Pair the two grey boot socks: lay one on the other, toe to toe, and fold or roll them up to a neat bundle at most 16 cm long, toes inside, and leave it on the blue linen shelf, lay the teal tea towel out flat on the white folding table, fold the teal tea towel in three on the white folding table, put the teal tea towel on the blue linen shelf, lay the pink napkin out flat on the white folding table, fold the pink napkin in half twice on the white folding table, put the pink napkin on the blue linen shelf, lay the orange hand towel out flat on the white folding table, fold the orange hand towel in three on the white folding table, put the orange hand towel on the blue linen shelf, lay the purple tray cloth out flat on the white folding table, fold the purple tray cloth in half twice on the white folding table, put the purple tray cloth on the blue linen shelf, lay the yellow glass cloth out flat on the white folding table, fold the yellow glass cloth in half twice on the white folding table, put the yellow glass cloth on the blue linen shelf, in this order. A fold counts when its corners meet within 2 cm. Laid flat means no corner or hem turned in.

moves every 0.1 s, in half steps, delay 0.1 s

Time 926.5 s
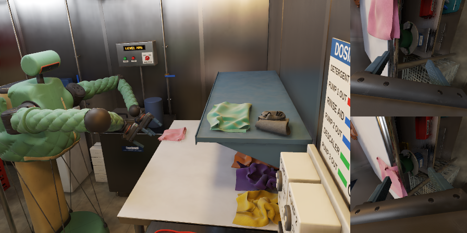C520 R442685659579561498439579502088e403602544 L456688710573559465446580525087e370623841

R498538496498500496500 L490508478
R498522499 L493506489
hold
hold
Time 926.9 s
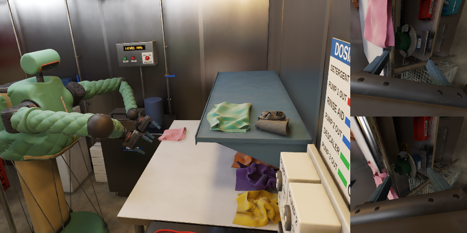C520 R443694658581559497441581502085e405608546 L454691705573559466447581525090e374627839

hold
hold
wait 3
L500498497
hold
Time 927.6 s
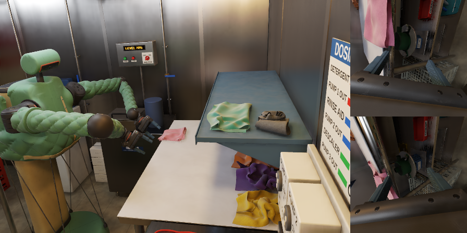C520 R443694658581559497441581502085e405608546 L454691705573559466447581525090e374627839

hold
hold
R499486502501498498500 L498490496498502499500e501512498
R502472507 L502484491498504499500
R508458515498496499500 L508480488498506499500
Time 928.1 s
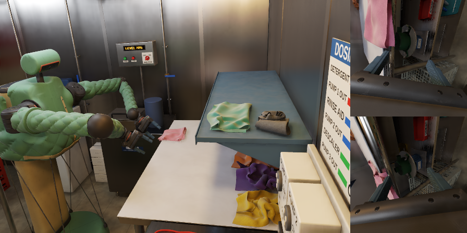C520 R443693658581559498441581501085e404608546 L454690705573559465447581525090e374628839

R516448521500494497500 L512474486498506496500
R514458520500494497500 L513478485498506496500
R517466517e504480511 L516480482498506496500
R525480511501498498500 L524486478
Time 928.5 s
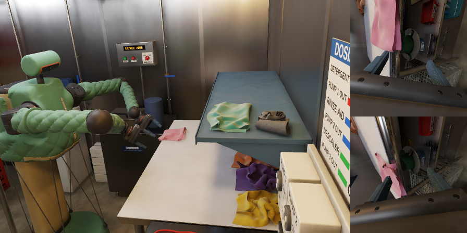C520 R446685662582558501442582499085e404603547 L457686702573557461450582526090e375628839

R535494506501498498503 L528494477498500496500
R550500500 L536496473
R559498498500500497497e505500510 L542496475
R561496497 L545494475500500497500
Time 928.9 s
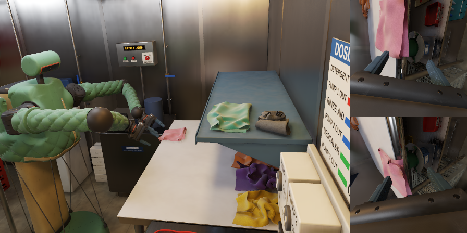C520 R454683664582557502443582499088e405601548 L463685697573555460452584526090e380633835

R555494497500500497492 L542492478498500496500
R542496497 L531494482
R528496498 L519492487498500499497
R510494498 L506488492
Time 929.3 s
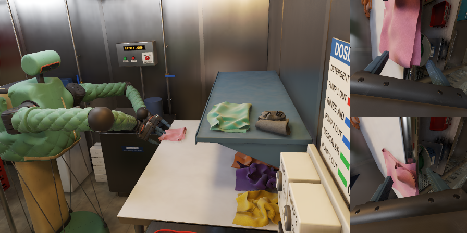C520 R466682664583556501444583499080e405601549 L473685693574553459453585525090e386637831

R498488499500500500493 L498482499500500500490
R494480498 L494476500
R494478498500500500494 L494474500500500500490
R496476499e500488503 L496474502
